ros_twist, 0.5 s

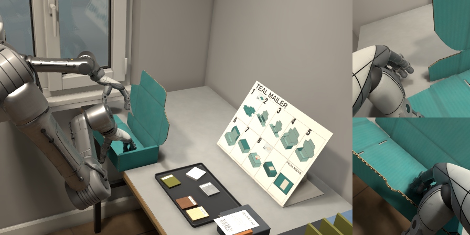R 501 37 764, -13 8 -99, 98 13 -12, 95, tips 9 -5 134, 25 107 135, 6 105 133, -11 107 132. L 644 313 796, -8 -37 -93, -99 11 4, 82, tips 11 -2 134, 25 -100 135, 7 -101 135, -11 -102 132. Base. Camera -146 -1275 1775, 50 71 -50, 84 -53 8

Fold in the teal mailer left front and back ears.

right_twist: {linear: {x: 0.000, y: 0.000, z: -0.004}, angular: {x: 0.00, y: 0.00, z: 0.00}}
right_gripper: {position: 0.097}
right_thumb: {thumb_x: 0.000, thumb_y: 0.000, thumb_z: 0.000}
right_index: {index_x: 0.000, index_y: 0.000, index_z: 0.000}
right_middle: {middle_x: -0.001, middle_y: 0.004, middle_z: 0.004}
right_ring: {ring_x: 0.000, ring_y: 0.000, ring_z: -0.002}
left_twist: {linear: {x: 0.001, y: 0.000, z: -0.002}, angular: {x: 0.00, y: 0.00, z: 0.01}}
left_gripper: {position: 0.083}
left_thumb: {thumb_x: 0.000, thumb_y: 0.000, thumb_z: 0.000}
left_index: {index_x: 0.000, index_y: 0.000, index_z: 0.000}
left_middle: {middle_x: 0.000, middle_y: 0.000, middle_z: 0.000}
left_ring: {ring_x: 0.000, ring_y: 0.000, ring_z: 0.000}
cmd_vel: {linear: {x: 0.000, y: 0.000}, angular: {z: 0.000}}
